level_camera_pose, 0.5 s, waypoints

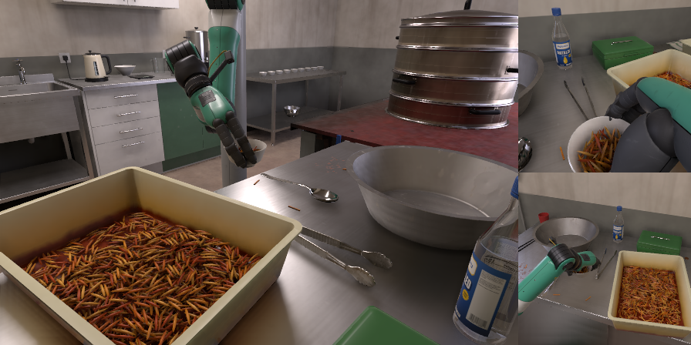R -31 251 727, 49 87 7, 13 0 -99, 81, tips 21 8 153, 30 112 154, 6 107 154. Camera 390, 0 39 92, 100 -1 0
R492563432549587507513500401081t500500500i500500500m500500500

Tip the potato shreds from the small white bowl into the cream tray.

R476553409550586504507500400066t501517500i500491501m500494499
